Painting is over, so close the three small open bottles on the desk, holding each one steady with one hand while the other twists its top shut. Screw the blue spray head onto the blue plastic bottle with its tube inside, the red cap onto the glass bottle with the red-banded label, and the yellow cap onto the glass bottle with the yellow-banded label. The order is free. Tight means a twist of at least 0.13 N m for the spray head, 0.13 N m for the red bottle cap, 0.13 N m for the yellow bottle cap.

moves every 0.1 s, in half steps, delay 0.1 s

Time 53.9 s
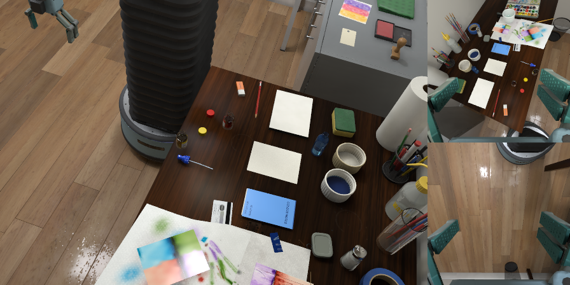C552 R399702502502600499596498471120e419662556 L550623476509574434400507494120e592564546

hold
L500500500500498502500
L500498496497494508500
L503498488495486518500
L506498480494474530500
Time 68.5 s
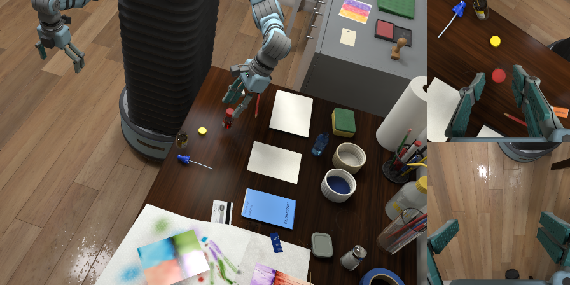C552 R399732502502600499596498471120e419693556 L542714452459591494475495597046e569676516

L539526513485506567500
L533538515480490571500
L525546514479478567500
L517544509482472551500
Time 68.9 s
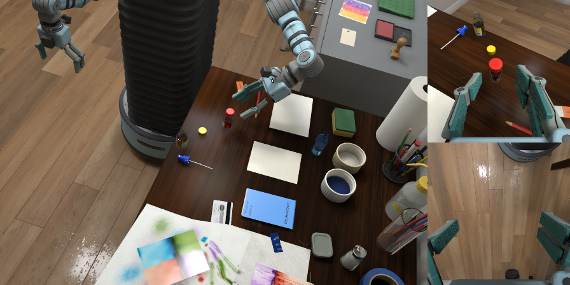C552 R399732502502600499596498471120e419693556 L549720455421560485478496597057e577676522

L510534505487474531500
L504522502493484515500
hold
hold
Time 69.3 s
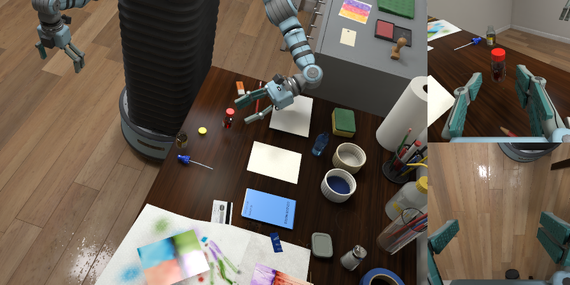C552 R399732503502600499596498471120e419693556 L551726456414540468465498593057e577680525

L498502500
L492506495
L481512490
L469518485
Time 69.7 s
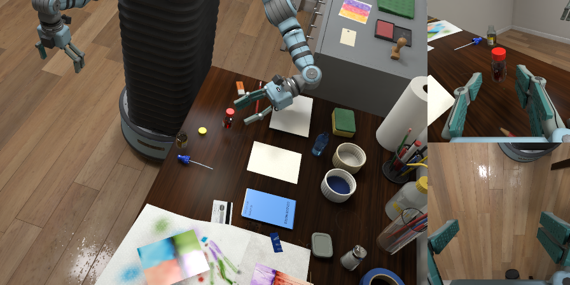C552 R399732503502600499596498471120e419693556 L550727456414540468464498593057e575680524

L461520483500500498500
L459516483
L465512485
L473508490
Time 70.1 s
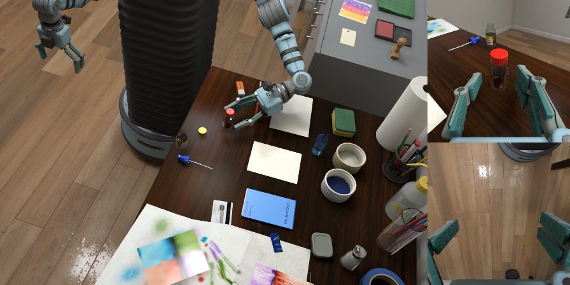C552 R399732502502600499596498471120e419693556 L541730452414541469465498594057e569682521

L481506492
hold
hold
hold
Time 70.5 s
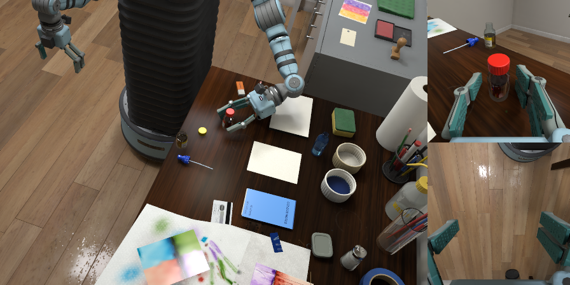C552 R399732502502600499596498471120e419693556 L538732451414541469465498594057e568682520

L500500500
L500500500500500500460
L500500500500500500460
L500500500500500500460
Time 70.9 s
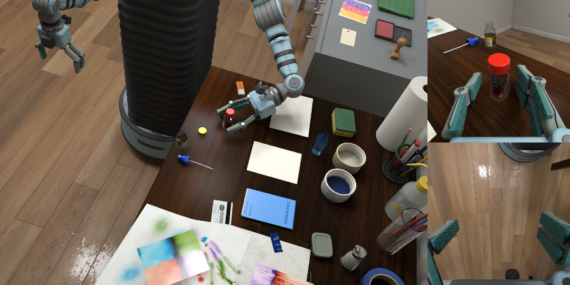C552 R399732502502600499596498471120e419693556 L538732451414541469465498593049e568682520

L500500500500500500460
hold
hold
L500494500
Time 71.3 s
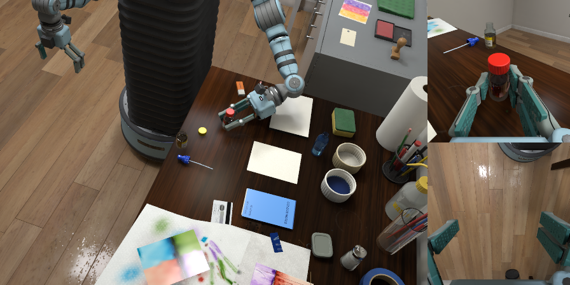C552 R399732502502600499596498471120e419693556 L538732451414541469465498593031e568682520

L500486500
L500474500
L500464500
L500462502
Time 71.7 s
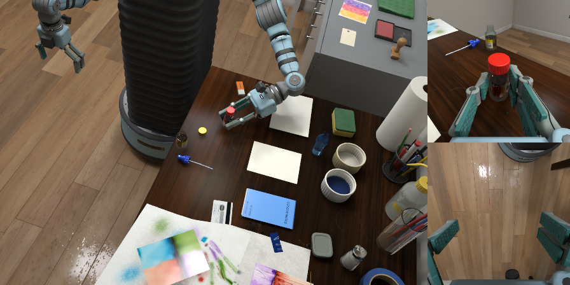C552 R399732502502600499596498471120e419693556 L538728450415542469464498593032e571683524

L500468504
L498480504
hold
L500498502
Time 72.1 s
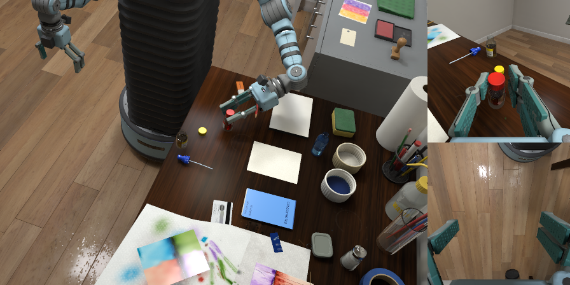C552 R399732503502600499596498471120e419693556 L538722451415541468464498593033e574683526

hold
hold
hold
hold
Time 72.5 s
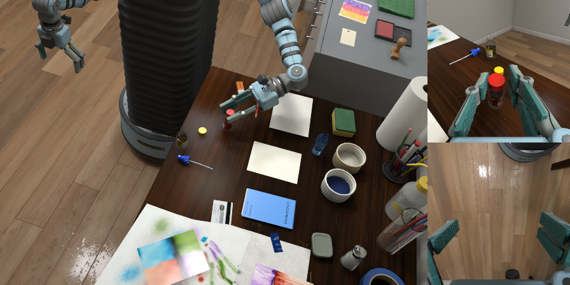C552 R399732502502600499596498471120e419693556 L538722451414541469465498593028e574683527

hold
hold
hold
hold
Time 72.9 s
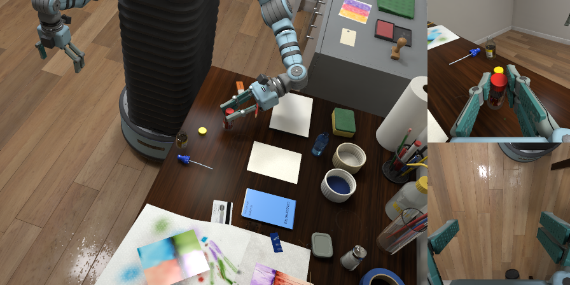C552 R399732503502600499596498471120e419693556 L538722451414541469465498593025e574683527

hold
L500500500500500500531
hold
hold
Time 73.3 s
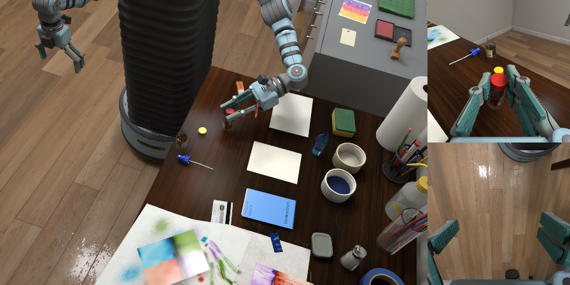C552 R399732503502600499596498471120e419693556 L538722451414541469465498593031e574683526

L500500500
hold
hold
L500500500
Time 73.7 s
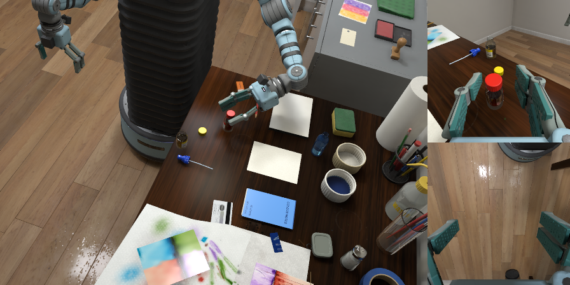C552 R399732502502600499596498471120e419693556 L538722451414541469465498594056e574683526

L502510500
L504520500
L502530500
L502538500
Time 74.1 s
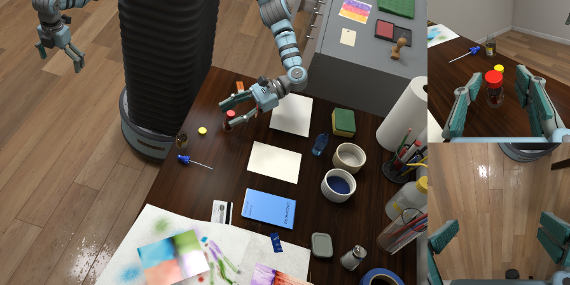C552 R399732503502600499596498471120e419693556 L539725451414541469465498594056e572683524

L500532500
L498520500
L498512502
hold
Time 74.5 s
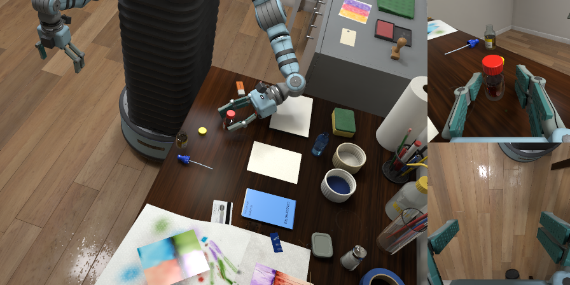C552 R399732502502600499596498471120e419693556 L538731451414540469465498594056e568682521

hold
hold
hold
L500500500500500500460
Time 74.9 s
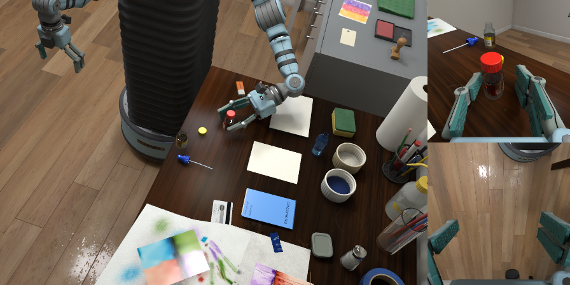C552 R399732502502600499596498471120e419693556 L539732451414541469465498594056e568682521

L500498500500500500460
L500498500500500500460
L500500500500500500461
hold
